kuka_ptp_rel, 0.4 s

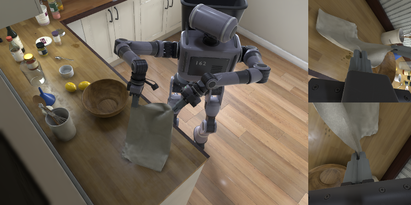R joints 129 58 -106 89 -84 96 -55, 491 -393 260, 29 -10 -95, 95 -12 30, 4. L joints 111 -3 -92 69 -82 43 -115, 510 -195 270, 39 -70 -60, -36 -72 60, 3. Torso joints 388. Camera 1218 -272 1193, -62 -2 -78, -7 100 2

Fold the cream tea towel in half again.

R: PTP_REL {A1 2.58, A2 -3.08, A3 1.84, A4 -8.37, A5 -2.29, A6 2.10, A7 -19.62}
R: GRIP(0.0)
L: PTP_REL {A1 2.37, A2 -0.93, A3 4.48, A4 0.12, A5 3.19, A6 -1.07, A7 13.90}
L: GRIP(4.6)
